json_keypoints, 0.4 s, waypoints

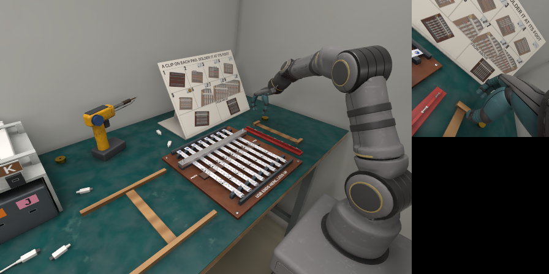R 538 -235 62, 0 0 -100, 99 -13 0, 37, tips 13 14 105, 18 64 105, 4 63 105. Base. Camera 61 520 450, 62 -59 -52, -68 -74 2
{"arm": {"points": [537.7, -235.0, 181.9, 509.8, -231.1, 61.9, 565.9, -238.4, 61.9], "thumb": [12.9, 14.4, 104.7], "index": [17.9, 63.7, 105.5], "middle": [3.6, 63.5, 105.3]}, "base": [0.0, 0.0, 0.000]}

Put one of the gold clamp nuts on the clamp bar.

{"arm": {"points": [543.2, -303.6, 158.0, 515.2, -298.6, 38.0, 571.4, -307.9, 38.1], "thumb": [13.0, 14.2, 104.7], "index": [18.1, 63.6, 105.4], "middle": [3.7, 63.6, 105.4]}, "base": [0.0, -0.1, 0.000]}
